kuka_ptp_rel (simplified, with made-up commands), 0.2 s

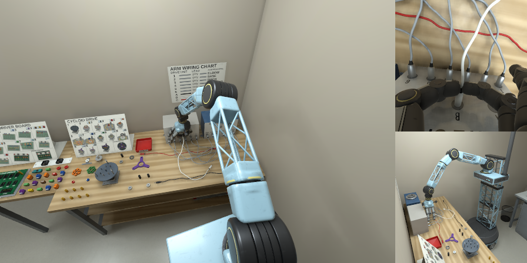R joints 12 70 21 71 -29 36 -70, 906 9 114, 13 4 -99, 4 100 4, 0, tips 0 -13 157, 30 95 176, 0 10 159, -30 99 175. Torso joints 721. Base. Camera 15 178 1074, 67 -22 -71, -31 -95 0

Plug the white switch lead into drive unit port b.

PTP_REL {A1 0.08, A2 -0.58, A3 -0.25, A4 1.43, A5 -0.10, A6 -0.90, A7 0.41}
SET_thumb({thumb_x 0.0, thumb_y -1.5, thumb_z 1.5})
SET_index({index_x 0.0, index_y 3.1, index_z -1.6})
SET_middle({middle_x 0.0, middle_y 3.0, middle_z 2.4})
SET_ring({ring_x 0.0, ring_y 2.6, ring_z -1.6})
